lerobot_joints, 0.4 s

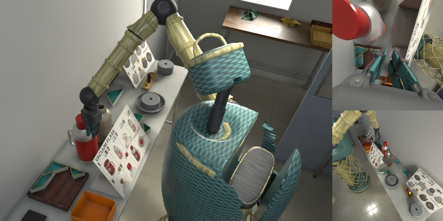R joints 130 14 46 116 -62 -47 -21, 606 36 311, 2 1 -100, -99 -14 -2, 16. Torso joints 843. Base. Camera -134 685 1388, 35 -64 -69, -83 -55 9
{"j1.pos": 129.7, "j2.pos": 13.5, "j3.pos": 45.5, "j4.pos": 116.5, "j5.pos": -62.5, "j6.pos": -47.5, "j7.pos": -21.2, "grip.pos": 14, "t1.pos": 842.6, "forward.pos": 0.0, "left.pos": 0.0, "turn_left.pos": 0.0}

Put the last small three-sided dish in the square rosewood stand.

{"j1.pos": 134.6, "j2.pos": 22.8, "j3.pos": 38.7, "j4.pos": 125.8, "j5.pos": -66.0, "j6.pos": -45.8, "j7.pos": -20.7, "grip.pos": 14, "t1.pos": 843.1, "forward.pos": 0.1, "left.pos": 0.0, "turn_left.pos": 0.0}
